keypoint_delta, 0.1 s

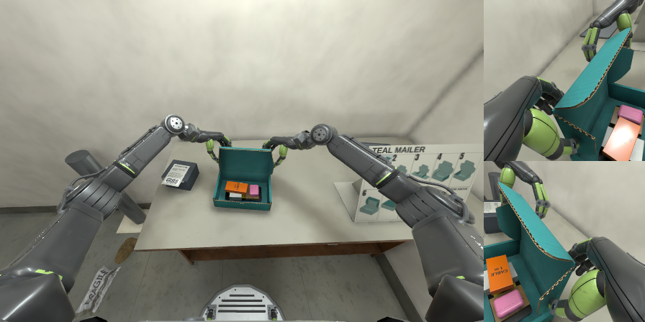R 110 472 465, -41 90 -15, -57 -12 81, 51, tips 15 13 124, 21 79 125, 4 79 125, -13 79 121, -28 81 110. L -74 468 484, 39 89 -22, -69 13 -71, 50, tips 13 -14 124, 21 -79 125, 4 -78 125, -13 -79 121, -28 -81 109. Base. Head 0 46. Camera 1448, 0 72 69, 100 0 0

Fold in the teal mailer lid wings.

R500500500497499504502500497t502503500i500500499 L506501496506500506499499501t503499500i501500500m500501500 B500500500 E501500
